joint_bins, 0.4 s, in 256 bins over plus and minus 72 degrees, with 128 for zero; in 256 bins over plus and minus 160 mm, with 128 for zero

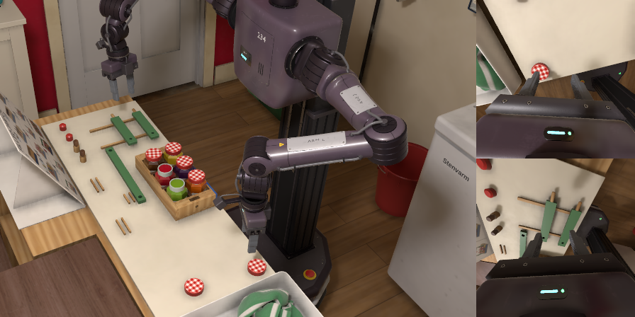R joints 119 78 -127 115 -73 10 16, 395 -328 139, 0 17 -98, -94 -34 -6, 55. L joints 111 82 -128 121 -74 -6 -74, 351 355 90, 0 0 -100, -36 -93 0, 64. Torso joints 693. Base. Camera 1030 1237 1280, -44 -63 -64, -85 53 7

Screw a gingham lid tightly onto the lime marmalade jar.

128 128 128 128 128 128 128 128 123 136 128 118 131 127 144 148 128 128 128 128
